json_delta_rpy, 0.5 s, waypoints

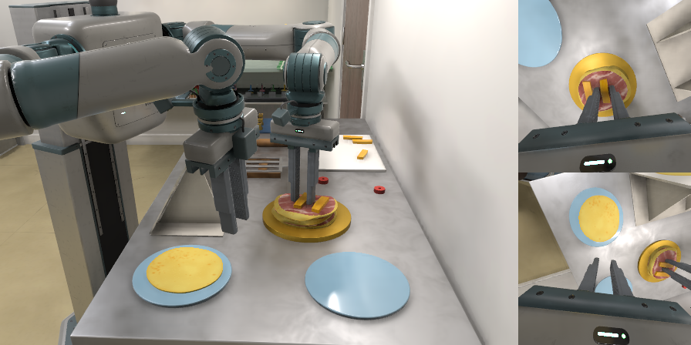R 595 -318 131, 0 14 -99, 0 99 14, 28. L 609 -67 58, 0 0 -100, -100 0 0, 24. Camera 913 -831 478, -43 81 -41, 89 46 -2

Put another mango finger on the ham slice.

{"right": {"position": {"x": 0.0, "y": 0.1, "z": 0.1}}, "left": {"position": {"x": -0.1, "y": -0.1, "z": 28.3}}}
